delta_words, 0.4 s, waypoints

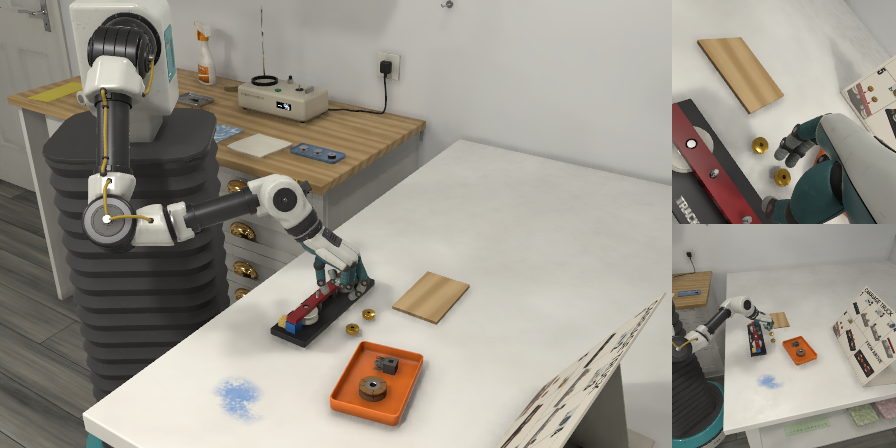R 11 751 1140, 0 100 0, 99 0 -17, 39, tips 15 20 125, 23 73 126, 6 74 126, -10 40 66, -22 39 59. Base. Camera 825, 0 47 88, 100 -1 0

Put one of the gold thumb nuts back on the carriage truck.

R right 24 down 19 near 37 ccw 17 close 1t500500500i500500500m500500500r500500500l500500500 B500500500
